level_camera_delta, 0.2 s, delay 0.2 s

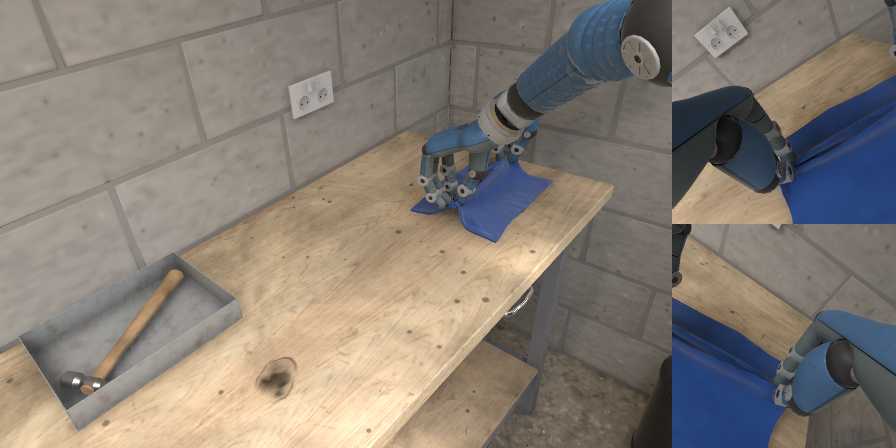R 397 582 1168, -6 100 4, -74 -7 66, 0, tips 28 60 198, 37 86 201, 7 84 199, -22 81 194. L 220 584 977, -5 100 5, 75 7 -66, 0, tips 27 -59 198, 38 -84 201, 8 -82 199, -22 -81 193. Camera 649, -5 55 83, 100 9 0

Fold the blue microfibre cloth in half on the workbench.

R488403511512500510500t502533487i499479492m501492496r500501500 L492401509509500511500t503467488i498521491m501508496r500500500
